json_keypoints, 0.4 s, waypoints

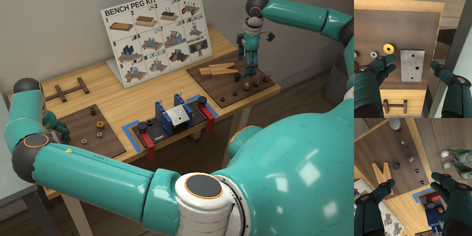R 514 -308 142, 0 0 -100, -93 38 0, 76, tips 0 -47 146, 12 46 147, -12 46 147. L 586 404 67, 0 1 -100, 2 100 1, 74, tips 0 46 145, 12 -45 147, -12 -45 147. Base. Camera -147 424 934, 54 -37 -75, -53 -85 3
{"right": {"points": [515.0, -307.0, 261.9, 559.0, -325.7, 141.8, 470.0, -289.5, 142.0], "thumb": [0.0, -47.3, 145.8], "index": [11.5, 45.9, 146.6], "middle": [-11.5, 45.8, 146.9]}, "left": {"points": [585.9, 402.2, 186.6, 586.8, 450.7, 67.3, 585.2, 357.2, 65.9], "thumb": [0.0, 46.0, 145.2], "index": [11.5, -44.7, 146.5], "middle": [-11.5, -44.6, 146.6]}, "base": [0.0, 0.0, 0.000]}

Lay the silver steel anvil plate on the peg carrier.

{"right": {"points": [514.9, -306.9, 260.9, 558.7, -325.6, 140.8, 470.0, -289.5, 141.0], "thumb": [0.0, -46.9, 145.8], "index": [11.5, 46.2, 146.6]}, "left": {"points": [585.7, 402.5, 186.8, 587.1, 451.1, 67.4, 585.2, 356.9, 66.2], "thumb": [0.0, 46.3, 145.2], "index": [11.5, -45.1, 146.5], "middle": [-11.5, -45.0, 146.6]}, "base": [31.9, -0.9, 0.000]}
